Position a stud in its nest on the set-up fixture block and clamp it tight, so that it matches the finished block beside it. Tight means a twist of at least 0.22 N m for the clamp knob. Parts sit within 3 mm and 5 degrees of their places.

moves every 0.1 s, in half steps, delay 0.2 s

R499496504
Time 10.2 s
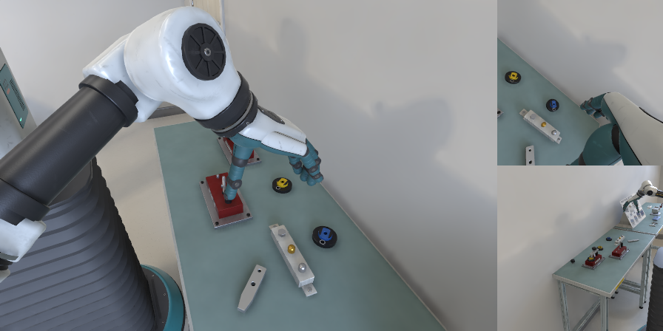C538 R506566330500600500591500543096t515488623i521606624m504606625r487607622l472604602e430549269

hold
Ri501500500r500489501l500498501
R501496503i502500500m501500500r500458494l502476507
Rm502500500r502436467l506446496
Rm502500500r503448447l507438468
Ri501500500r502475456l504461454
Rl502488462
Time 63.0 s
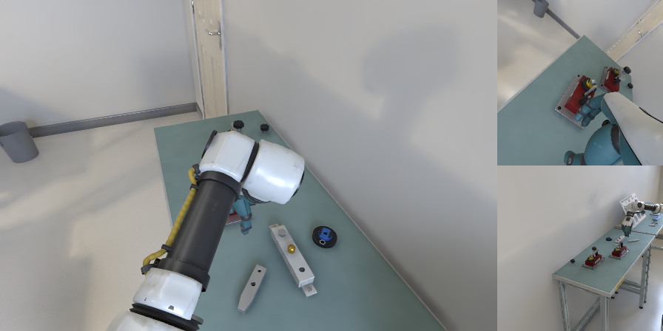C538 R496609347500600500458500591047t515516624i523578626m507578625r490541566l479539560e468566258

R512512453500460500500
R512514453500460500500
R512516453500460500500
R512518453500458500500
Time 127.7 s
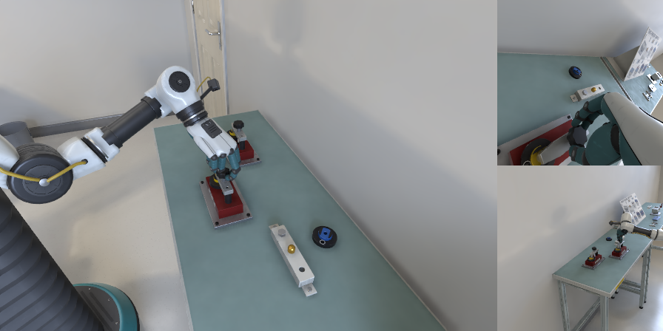C538 R484606385500600501575500433025t511526624i525565626m506568625r490541558l479540553e401579356

R493494496500574500500
R493494496500560500500t514531489i496485495l500501499
R492494494499534502500r500501499
Rt517531489
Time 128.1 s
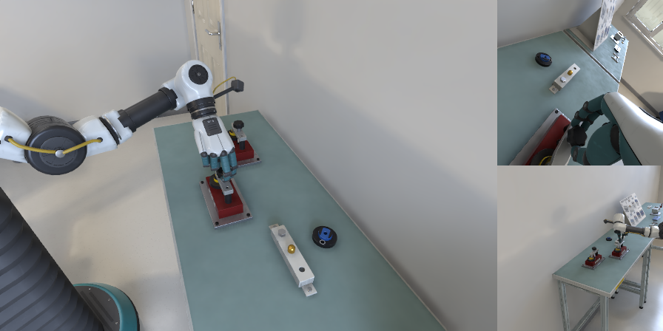C538 R484606385501600500537500407024t508527624i526564625m506567625r490542557l478541552e407570365

hold
Rt518531488r500501499
Rt514524492i497489496m500489496r500501500
R493494496t505508499i499496499m500496499r499500500
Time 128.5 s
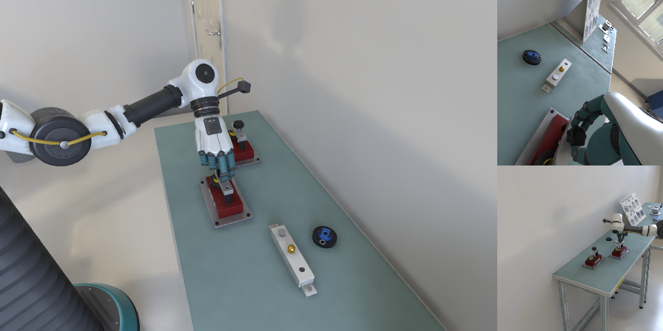C538 R484606384501600500533499406024t509527624i526564626m506567625r490542556l478542551e407569366

Rt499499500i500501500m500501500r500499500
R495492497t499497500i499503500m499503500
R497488498t499496500i499504500m500506500
R497474501t502485499i499516499m500516500r500500503l500498504
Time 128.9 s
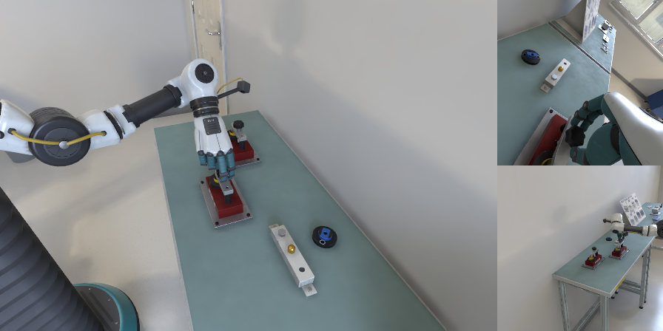C538 R484606384500600499532499405029t509524624i526567626m506568625r490542556l478542551e407569366

R499460502503498499500t505485499i498516499m500513500r500499504l500499503
R497454501501486498500t505490500i498512500r500499507l501498506
R494454498500472500500t504498500i499503500m500502500
R486458496499464502500t502501501l500500503
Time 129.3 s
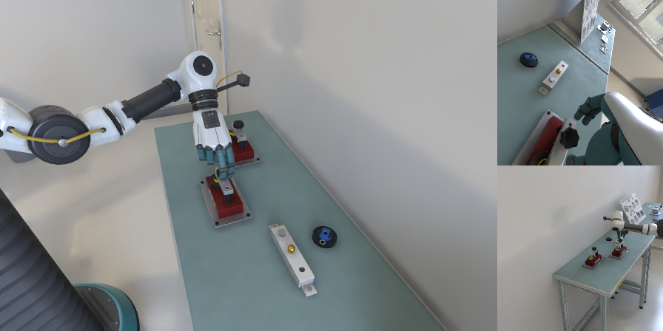C538 R484600384501600500535500406058t513510624i524583625m506582625r490541560l478540554e408568365

R483458493500460500500i500499500r500500502l500500502
R477462492500460500500r500500502l500500502
R473464489500460500500r500500502
R473468489500462500500
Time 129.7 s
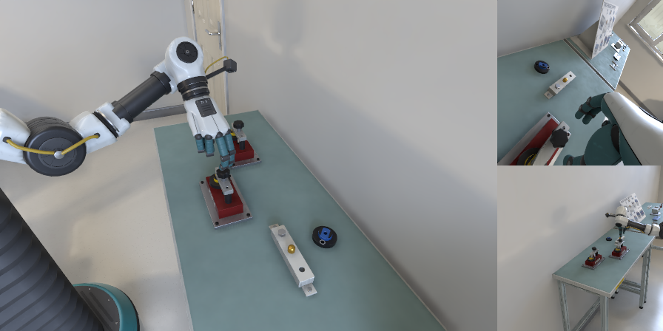C538 R481592383500600500558500419057t514511625i524582625m506582625r490541564l478539558e405574361

R473472489500464500500
R482480495500476500500r500499501
hold
R497496501
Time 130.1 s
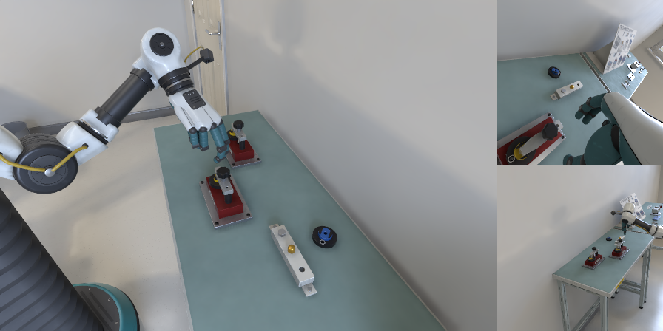C538 R477587381500600500575500434056t514511625i524582625m506582625r490541566l478539559e402579356

hold
hold
hold
hold
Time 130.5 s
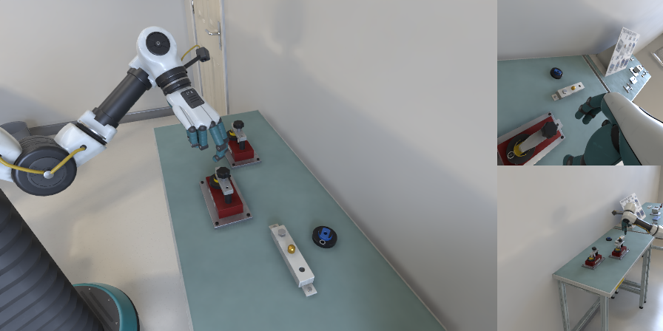C538 R477587382500600500575500434056t514511625i524582625m506582625r490540566l478539559e402579356

R497496498
hold
hold
hold
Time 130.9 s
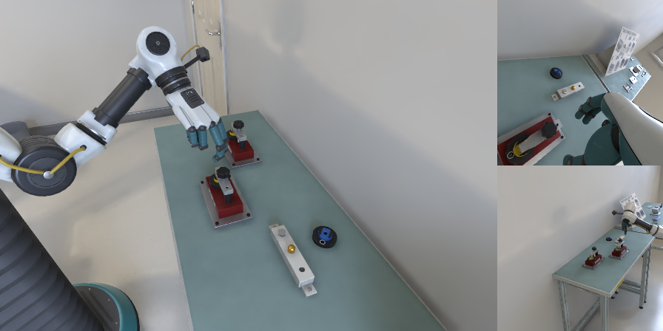C538 R477587381500600500575500434056t514511625i524582625m506582625r490540566l478539559e402579356

hold
hold
hold
hold
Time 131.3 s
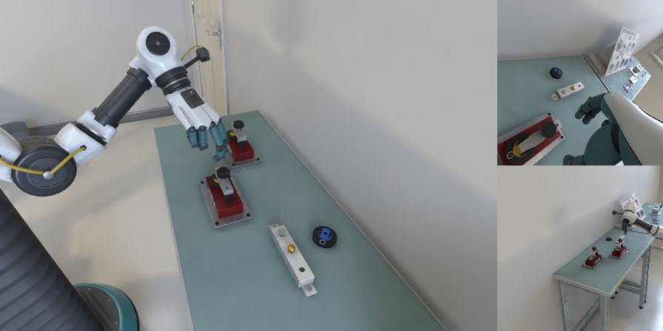C538 R477587381500600500575500434056t514511625i524582625m506582625r490540566l478539559e402579356

done
